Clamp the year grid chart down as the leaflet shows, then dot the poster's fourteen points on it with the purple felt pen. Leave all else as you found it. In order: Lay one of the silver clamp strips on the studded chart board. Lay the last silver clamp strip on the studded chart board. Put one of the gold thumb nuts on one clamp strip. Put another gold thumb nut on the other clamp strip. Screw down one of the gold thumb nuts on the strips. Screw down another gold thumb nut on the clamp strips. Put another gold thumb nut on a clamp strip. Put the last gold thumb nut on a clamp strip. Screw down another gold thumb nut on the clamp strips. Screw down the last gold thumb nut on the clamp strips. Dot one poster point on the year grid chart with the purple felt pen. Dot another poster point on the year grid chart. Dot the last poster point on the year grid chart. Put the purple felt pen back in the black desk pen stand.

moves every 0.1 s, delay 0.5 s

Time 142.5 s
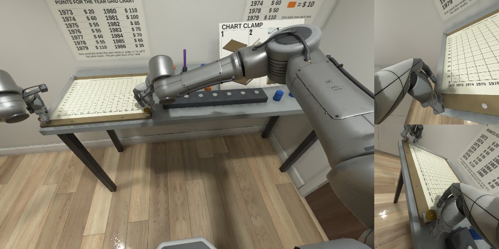C548 R456616377500600500421501561024t515521623i517574624m506547580r489544571e560542341 L356616365500600500560500420022t515478623i518426623m507453580r489456571e351538261

R518500515t500498500 L521499511
R517501520i499498500 L522500515i501505499
R506501522i499494500 L513500520i501509499
R487500522i500493499 L495498525i501510498
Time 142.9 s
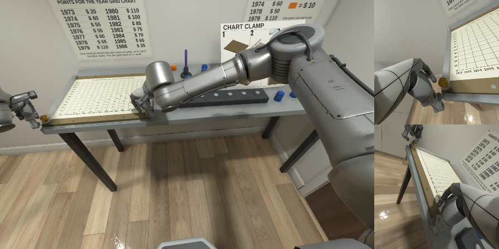C548 R458616369500600500421500561017t516528622i518575623m506547580r489544571e563542341 L355616356500600500560500420017t516472622i517425623m507453580r489456571e350535254

R476498510 L481498516i500503499
R479498493i500499500 L479500498i500499500
R485498483i500501500 L480498487
R484498478e489501500 L478497484t501496500
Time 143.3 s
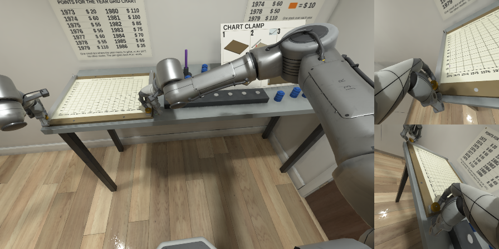C548 R464616375500600500421500561019t516527622i517578624m506547580r489544571e568541340 L362616361500600500560500420020t516474622i517421624m507453580r489456571e351536258

R494499477t502509499 L488499480
R514499476t502510499 L507501473t502491499e496493483
R526499488t501504500 L521499482t501497499e498495492
R523499505t500499500 L524496500t500500499e502501509
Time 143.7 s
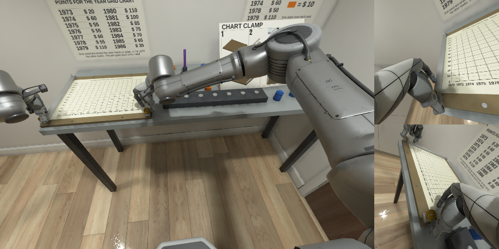C548 R456616377500600500421501561024t515520623i517574624m506547580r489544571e559541340 L356616365500600499560500420023t515479622i517426623m507453580r489456571e351538261

R517501515 L522499511t500502500
R517501520 L522501514i501506499
R507501521i499494499 L512500519i502510498
R487499522i500493499 L494498525i502510498
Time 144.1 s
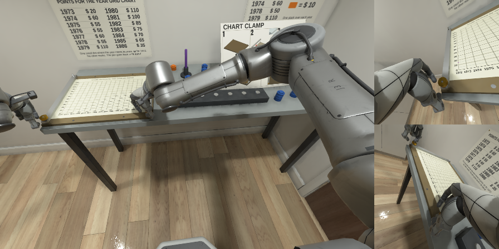C548 R458616369500600500421500562017t516528622i517575623m506547580r489544571e563542341 L355616356500600500560500420017t516472622i517425623m507453580r489456571e350536254

R476498511 L481498517i500503499
R479498493i500499500 L479500499i499499500
R485498482i500501500 L481498487
R484498478t501505500 L477497483t501496500
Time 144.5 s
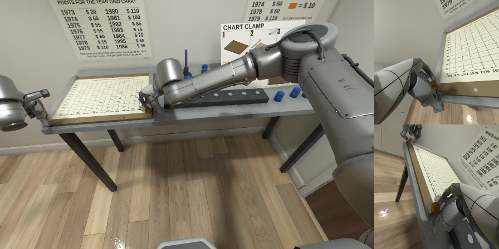C548 R464617375500600500421500561019t516527622i517578624m506547580r489544571e568541340 L362616361500600500560500420020t516473622i517421624m507453580r489456571e351537258

R490498481t502508499 L484498484
R503499487t502510499 L500500486t502491499
R511500493t501505499e509499500 L509500490t501497500
R509499496t500501500e504499500 L508497495t500500499
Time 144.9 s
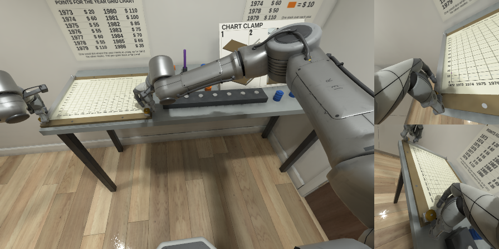C548 R456617377500600500421501561023t515521623i517574623m506547580r489544571e559541340 L356616365500600500560500420023t515479622i517426623m507453580r489456571e351538261

Rt500498500e498500500 Lt500502500
hold
hold
L501498499
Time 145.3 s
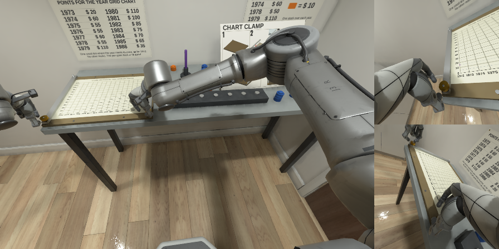C548 R455617371500600500421500562016t516528622i517575623m506547580r489544571e560542341 L353616360500600500560500420017t516472622i517426623m507453580r489456571e350537256

hold
R502499499
R502499500 L502499499
hold
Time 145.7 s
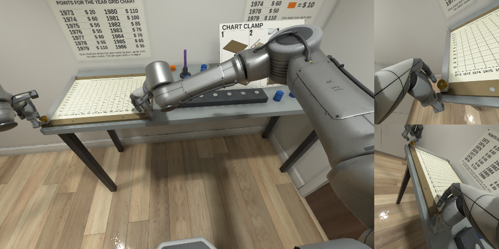C548 R455617371500600500421500562017t516527622i517575623m506547580r489544571e561542341 L353616359500600500560500420018t516473622i517426623m507453580r489456571e349537255

hold
R507499492 L505499491
R513499488 L510499486
R515499497 L514498494
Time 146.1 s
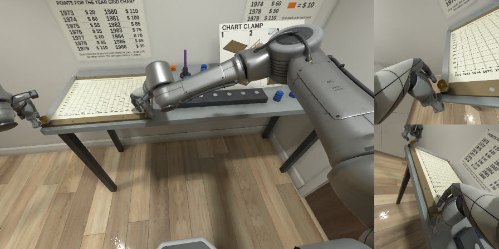C548 R455617371500600500421500561018t516527622i517575623m506547580r489544571e561542341 L354616359499600500560500420018t516474622i517426623m507453580r489456571e349537255

R515499511 L517498507e504501515
R516500518 L521499514
R517500522e506495499 L523499517i501507499
R503501523i499493499e488497501 L510499522i502511498
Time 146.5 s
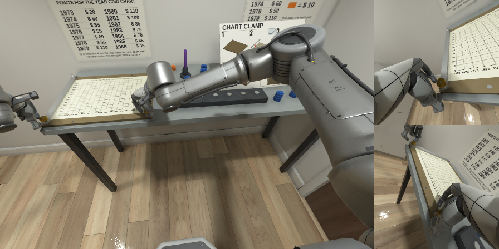C548 R457617369500600500421500562018t516527622i517575623m506547580r489544571e562542341 L355616357499600500560500420018t516474622i517425623m507453580r489456571e349537254

R483499520i500494499e472499502 L490497525i502510498
R475498505 L478498511i500501500
R480498489i499500500 L478500494
R485497481i500501500 L481498485i499497501
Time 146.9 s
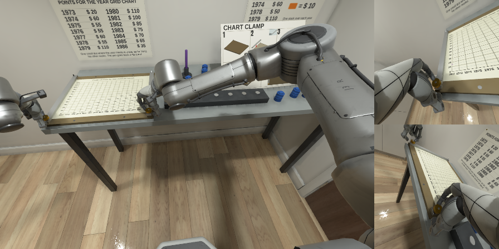C548 R463616373500600500421500561021t516527622i517581624m506547580r489544571e568541341 L361616360500600500561500421022t516474622i516417625m507453580r489456571e351536257

R486498478 L478498481t501496500
R499499476t501508499 L493499477t501492499
R518500478t502509499 L513501474t501493500
R526500493t501503500 L523499487t500499500
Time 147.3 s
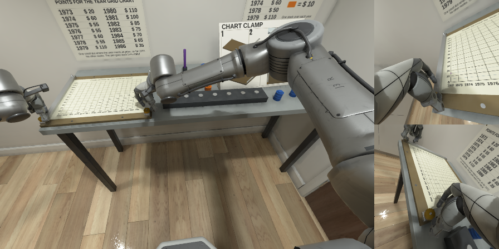C548 R457616379501600500421501561021t515523622i517574623m506547580r489544571e560540340 L358616366500600500560499420019t515475622i518427623m507453580r489456571e351538262

R522499509t500499500 L523497505
R517500517e507494499 L521499514
R515501520 L521499516i501508498
R501500520i499493499 L507498519i502511497
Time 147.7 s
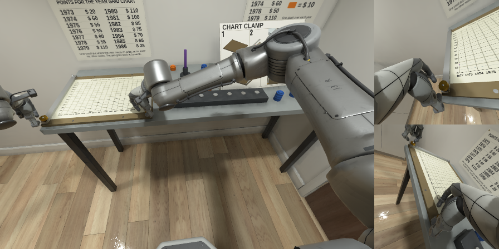C548 R456616370500600500421500561018t516526622i517575623m506547580r489544571e560541341 L354616358500600500560500420018t516473622i517425624m507453580r489456571e350536255

R482499516i500494499 L488497521i502510497
R476498504i500498500 L479499510i500501500e503501509
R482498491i499500500 L482500496e499497496
R488498485i500501500 L484498489i499498501e497497490
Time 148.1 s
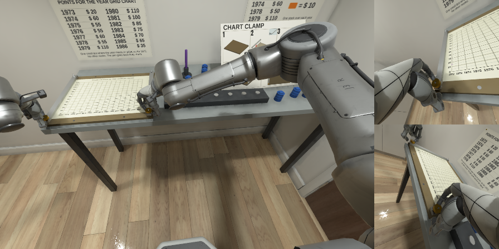C548 R463616373500600500421500561021t516527622i518581624m506547580r489544571e568541341 L361616360500600500561500421022t516473622i516417625m507453580r489456571e350537256

R489498482t501505500 L482499485
R500498478t501507499 L493500478t501494499i500499500
R516499479t502508499 L509501475t501493499
R522500492t501503499 L519499487t500498500
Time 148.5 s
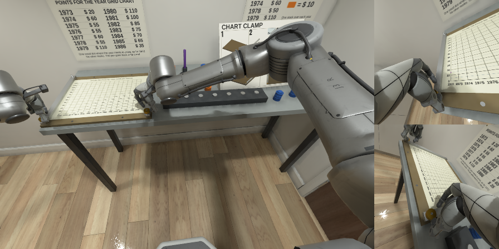C548 R457617378501600500421501562021t515523622i517574623m506547580r489544571e560540341 L358616366500600500560499420019t515475622i518427623m507453580r489456571e351538261

R518500506t500499500e509496499 L519497503
R514501513 L518498511t500501500
R512500516 L519498513i501506499
R501499520i499494499 L507498519t500501500i502509498
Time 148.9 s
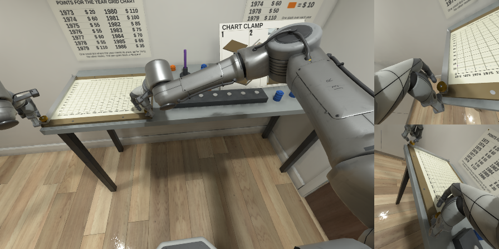C548 R456616371500600500421500561018t516526622i517575623m506547580r489544571e561541341 L354616359500600500560500420018t516474622i517425624m507453580r489456571e350536256

R485499519i499494499 L491497523i502510498
R480498506i500498500 L482498512i500503499
R484498492i500501500 L483500496i499499500
R488498485i500501500 L484499487e498494492
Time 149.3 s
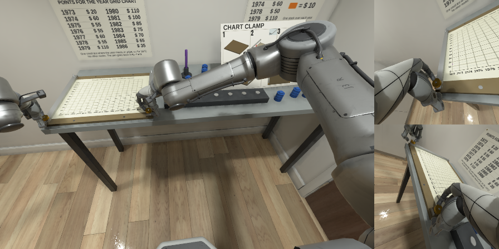C548 R462616373500600500421500561020t516527622i518580624m506547580r489544571e567540341 L360616359499600500561500421021t516473622i516417625m507453580r489456571e350537257

R489499483t501505499 L481499484e497494489
R501498478t501507499 L488499475
R514498476 L498500468
R518499489 L513499483
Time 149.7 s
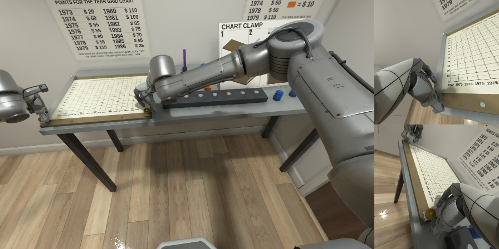C548 R457616378500600500421501562021t515523622i517574623m506547580r489544571e560540340 L357615366500600500560500420019t515475622i518427623m507453580r489456571e351538261

R517500507t500499500 L518498502
R515502515e506494499 L519499512i500501500
R515501517e505494499 L519499513
R508501517i497500501 L510498512i501508499
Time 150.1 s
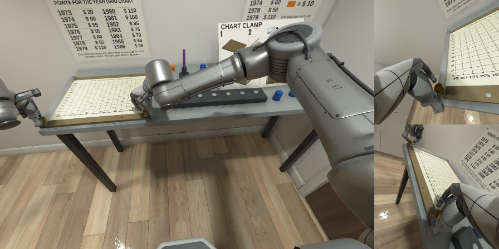C548 R456616371500600500421500561018t516527622i517575623m506547580r489544571e560541340 L354616359499600500561500421019t516474622i517425623m507453580r489456571e349537257

R500501516i496499501 L497498510i502511498
R498501511i495500501 L491499504i502511497
R501501508i495504501 L491500498
R498500497i499501500 Li499500500
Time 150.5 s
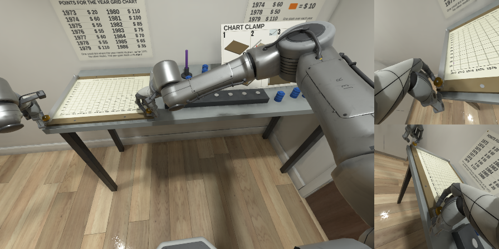C548 R461616372499600500420500560018t516527622i520575623m506547580r489544571e567540341 L360616359499600500561500421022t516474622i516417625m507453580r489456571e351537257

Li499497501
Li499496501
Rt500501501i500498500 Lt500498500i500501501
Rt501504501i501494500 Lt501495500i501505500
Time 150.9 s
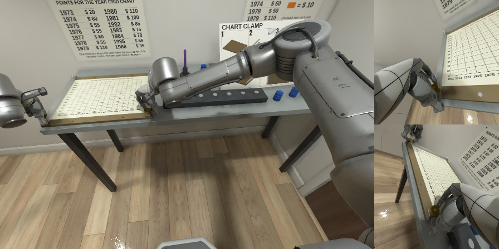C548 R459616375500600500421500561018t516527622i517574624m506547580r489544571e563540341 L358616362500600499560500420017t516474622i518428623m507453580r489456571e350538259

Lt501495500
Rt501505500i501494500 Lt501495500i501506500
Rt501506500i501494500 Lt501495500i499500500
Rt500501500i500494500 Lt501495500
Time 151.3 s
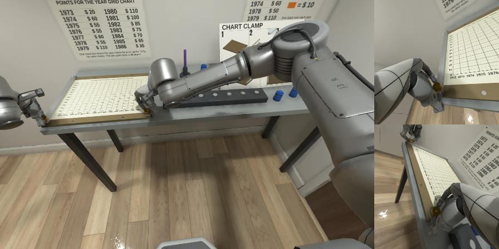C548 R459616374500600500421500561018t516527622i517575624m506547580r489544571e563540341 L357616361500600500560500420018t516474622i517425623m507453580r489456571e350537258

Rt501506498i501494497 Lt500495498i501507497
Rt502517493i503484491m500500497r500500498 L500499499t501485495i503519492m500500497r500500497
Rt503527488i505475485r500500497 Lt502476489i505527485
Rt503529488i505474485m500500496r500500497 Lt503473488i506528484m500500496r500500497
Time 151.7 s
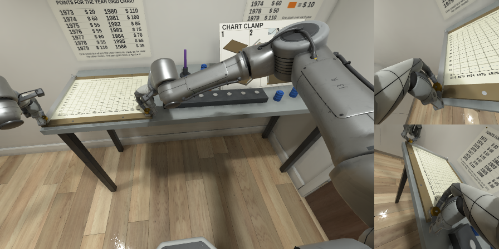C548 R459616374500600500421500562011t516531623i518570624m506547580r489544571e563540341 L357616361500600500560500420011t517468622i518430624m507453580r489456571e350537257

R500498499500502500500t503528488m500500497r500500497 L501498499500502500500t503472487m500500497r500500497
R500498499500510500500t503528488m500500497r500500497 L501498499500511500500t503472488m500500497r500500497
R501498499500519500500t503528488m500500497r500500497 L501498499500520500500t503472488m500500497r500500497
R501498498500524500500t503528489m500500497r500501497 L500498499501524500500t503472488m500500497r500499497
R500498498500526500500t503528488m500500497r500501497 L501498499501525500500t503472488m500500497r500499497
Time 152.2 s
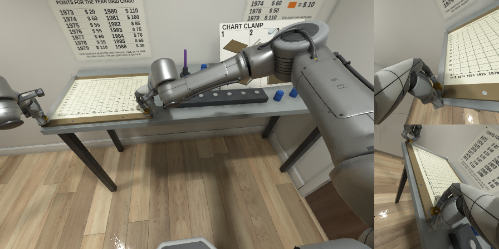C548 R459617374500600500421500562008t517533622i519567623m507547578r489544569e563540341 L357616361500600500560500420008t517466622i518431623m507453578r489456569e350537257

R501498498501526500500t503528488m500500497r500501497e483504501 L501498499501526500500t503472488m500500497r500499497e501492499
R501498498501526500500t503529488m500500497r500501497 L501498500501526500500t503472488m500500497r500499497
R501498498500526500500t503529488m500501497 L501498500500526500500t503472488m500499497
R500498498500525500500t503529488r500501498 L501498500500525500500t503472488r500499498
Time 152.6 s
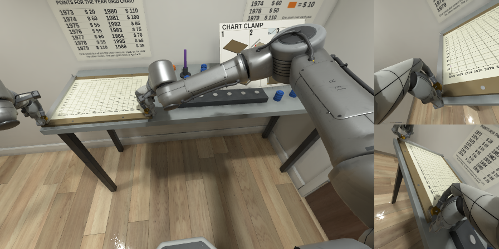C548 R459617374500600500430500572008t517533622i519567623m507547574r489544566e562542341 L357616361500600499548499412008t517466622i518431623m507453574r489456566e349537255

R501498499501516499500t503529488m500501499 L502498500501516500500t503472488m500499499r500499499
R501498499501507499500t504529488m500501499 L506498499500507500500t502474488m500499499
Rt504530488 L506497499t502474488
R504498500500502500500t503528488 Lt502474489
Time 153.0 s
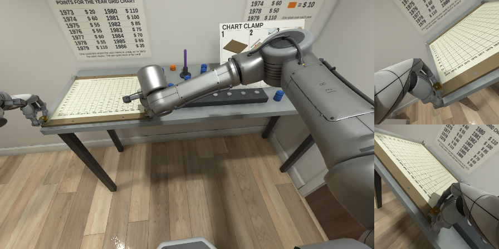C548 R459617374500600500460500592008t517532622i520567623m507547570r489545562e557544341 L357616361500600500515500401008t517466622i518431623m507453570r489455562e349533253

Rt503528488 Lt502474489
Rt502522492i503480490 Lt501480492i504521490
Rt501507498i501493497 Lt500493498i501508498
Rt500499500i500499500 Lt500501500i500501500
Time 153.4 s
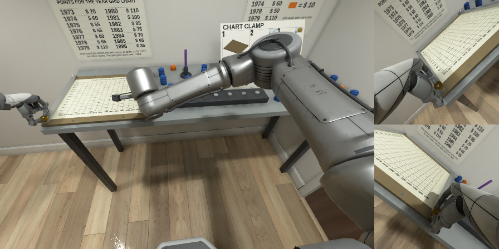C548 R459617374500600500481500598008t517533622i519567623m507548568r489546560e552545341 L356616361500600500492500400007t517465622i518432623m507452568r489454560e350532254

Ri501500500 Li500500499
Rt500500499i500500499 L505499499t500500499i500500499
Rt500500499i500500499 Li500500499
R503499500t500498499i499502499 Lt500501499i500498499
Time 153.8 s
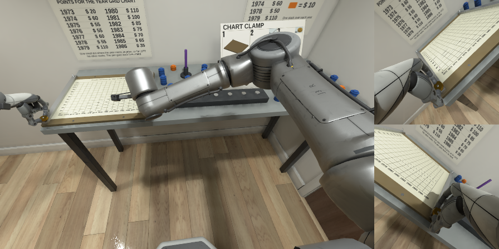C548 R459617374500600500482500598009t517533622i519567623m507549567r489546560e552545341 L356616361500600500492500400007t517465622i518432623m507451567r489454560e351532254

Rt499496500i498505500m500499504r500499503 Lt499505499i499495499m500501504r500501503
Rt499495500i498506500m500498507r500498506 Lt499505500i499495500m500502507r500502506
Rt500497500i499504500m500499509r500497507 Lt499505500i499497500m500501509r500502508
R500499499500498500500t500500501i500501500m500499508r500498507e499497500 L501499499500497500500t500502500m500501508r500502507
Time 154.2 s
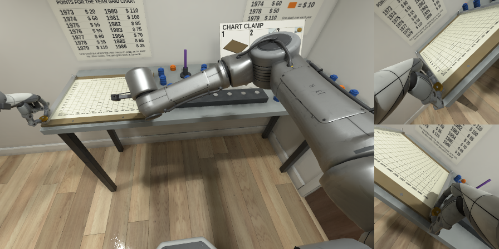C548 R459616374500600500483500598013t516530622i519570624m507549567r489546560e552545341 L357616361500600500491500400012t517469622i518429624m507451567r489454560e350532254

R500499499500486500500t500501500r500499505e509497501 L501499498500486500500t500500501i500501500r500501505
R501499499500474500500m500500503r500500504 L502499498500474500500t500499500m500500503
R502499500500468501500 L504498499501468500500
R502500500500467501500e520496499 L504499500501467501500m500500501r500500501
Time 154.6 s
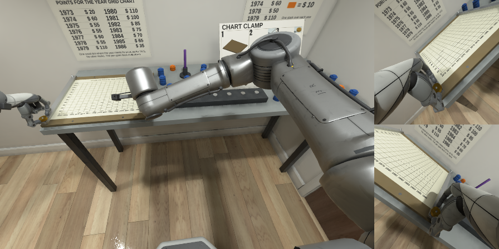C548 R459616374500600500483500599019t516526622i517575623m507547573r489545564e551545341 L357616361500600500491500400018t516473622i517424623m507453572r489455564e350532254

R501498500500467501500m500500501 L502498500501467501500m500500501e502512511
R501497500500469501500 L501499499500469500500
R502497501500480501500 L501498499500481500500
R502500501 L501500498
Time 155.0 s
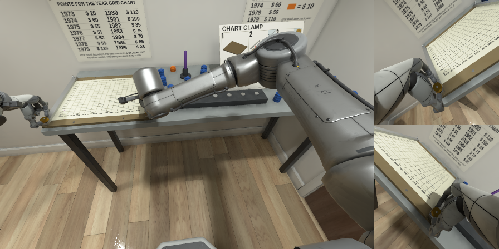C548 R459618374501600500459500591018t516526622i518575623m507547579r489543570e555545341 L357617361500600499517499401019t516474622i517425623m507453579r489457570e349533254

L500499498500499501500
hold
R502499499
Rt500501500i500499500 Lt500499500i500501500
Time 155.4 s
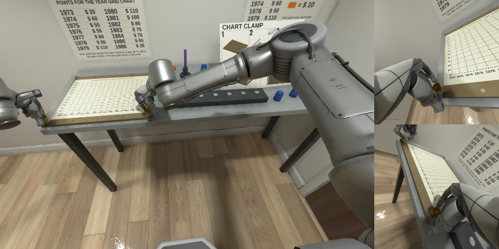C548 R459616374500600500423500564018t516526622i518575623m507547580r489543571e562540341 L357616361500600500558500419018t516474622i517425623m507453580r489457571e350536257

Rt501504500i500496500 Lt501496500i501505500
hold
Rt500504500i500496500 Lt501496500i501505500
Rt501504500i501496500 Lt501496500i500499500
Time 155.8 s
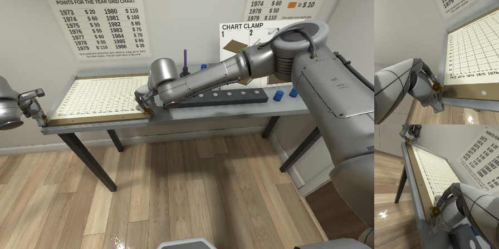C548 R459616375500600500421500562018t516526622i518575623m507547580r489543571e563540341 L357616361499600500560500420018t516474622i517425623m507453580r489457571e350537258

Rt500499500i501496500 Lt501496500
Rt500499500i501495500 Lt501496501
Rt500505499i500496498 Lt500496499i500507498
Rt501517495i502485493m500500497r500501498 Lt501486495i503517493m500500497r500499497
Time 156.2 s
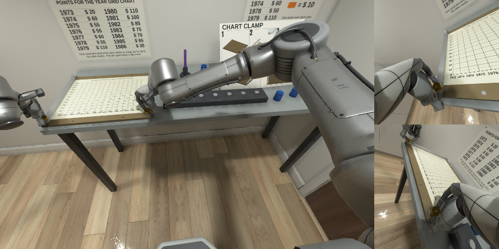C548 R459616375500600500421500562014t516530622i518572623m507547580r489543571e563540341 L357616361499600500560500420013t516470622i518428624m507453580r489457571e350537258

Rt503526491i505477487r500500497 Lt502476489i505526487r500500497
R501499499500501500500t503528489i506475486m500500496r500500497 L501499499500502500500t502476489m500500496r500500497
R500498498500510500500t503528489i506475486m500500497r500500497 L501498499500510500500t502475490m500500497r500500497
R500498497500519500500t502527489i505475486m500500497r500500497 L501498499500519500500t502474489i505525487m500500497r500500497
R499498497500524500500t502527489m500500497r500500497 L501498500500524500500t502475490m500500497r500500497
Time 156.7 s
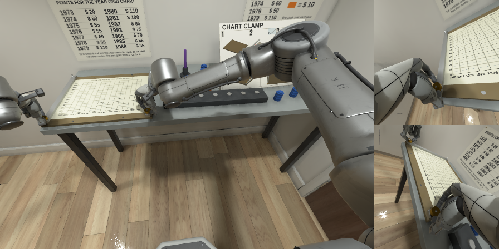C548 R459616375500600500421500562012t516530622i518569624m507547580r489543571e563540341 L357616361499600500560500420010t517467623i518427624m507453580r489457571e350537258

R498499496500525500500t502527488m500500497r500501497 L501498500500525500500t502475490m500500497r500499497
R498499496501526500500t502528488m500500497r500501497e482505501 L501498500500525499500t502475490m500500497r500499497
R498499496501526500500t503528488m500500497r500501497e480503500 L500498500500525499500t502474489m500500497r500499497
R499499497500526500500t503528488m500500497r500501497e478503500 L499499500500525500500t502474489m500500497r500499497e502494503
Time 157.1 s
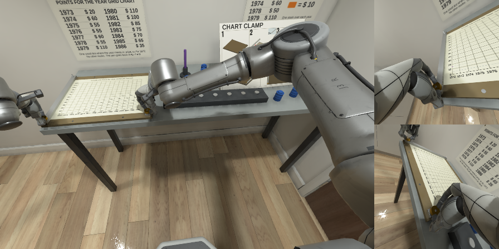C548 R459617375500600500425500566007t517534622i518567622m507547576r489543568e563541341 L357616361499600500555500416008t517466621i518430623m507453576r489456568e349536256

R500499498500524500500t503528488m500501497 L498499499501524501500t503474488m500499497
R497499497500515500500t503527488r500501498 L497499500501516501500t503473488r500499499
R495499497501506499500t503527488i504478487r500501499 Lt503473488r500499499
Rt503527488m500501499 L496499501500501500500t502474488i504522487m500499499
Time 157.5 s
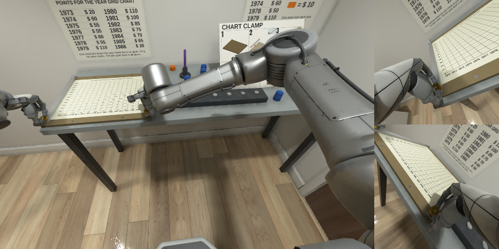C548 R459617375500600500452500588008t517533622i520567623m507547572r489544564e558544341 L357616361500600499523499403008t517466622i518431623m507453572r489456564e349535253

Rt502527488 Lt502474488
R495498498t503527488 Lt503474488
Rt502520492i504483491 Lt502480492i502517491
Rt500507498i501494498 Lt500493498i500506498
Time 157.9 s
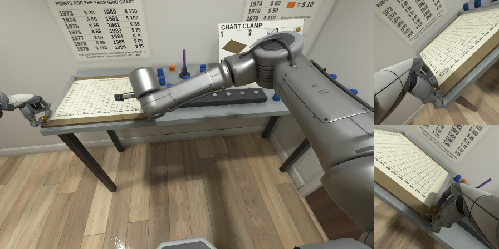C548 R459617375499600500482500598006t517534621i520565622m507548569r489545561e552545341 L357616361500600500492500400008t517467622i519433623m507452569r489454561e349532254

Rt500499500i499500500 Lt500501500i500499500
hold
Ri499500499 Lt500501500i500498500
Rt500501499i499500499 Li500499500
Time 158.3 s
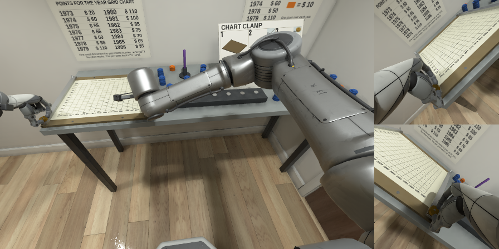C548 R459617375500600500483500598006t517534621i519565622m507549568r489546560e551545341 L357616361500600500492500400008t517467622i520433623m507451568r489454560e349532254

Rt500500499i499501499 Lt500502500i500498500
Rt499497499i498506499m500499504r500499503 Lt499505500i499494500m500501504r500501503
Rt499496500i498508500m500498507r500498506 Li498493500m500502507r500501506
Rt499495500i498508500m500498508r500497507 Li498495500m500502508r500501507
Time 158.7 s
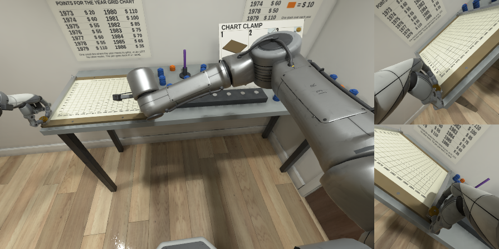C548 R459617375500600500483500599011t516531622i519567623m507549568r489546560e551545341 L357616362500600500491500400011t516469622i519432623m507451568r489454560e349532254

Rt500498500i500503501m500499507r500498507 Lt500501500i499499500m500501508r500501506
Rt500500501i500500501m500500505r500499505 Lr500501505
Rm500501504 Lm500499504r500501504
Rt500501500r500501502
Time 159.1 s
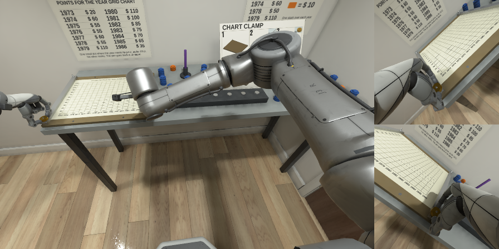C548 R459617374500600500483500598014t516528622i518570622m507548568r489546561e551545341 L357616362500600500491500400015t516472622i519428623m507452568r489454560e349532254

hold
Rr500500501
hold
L501499499
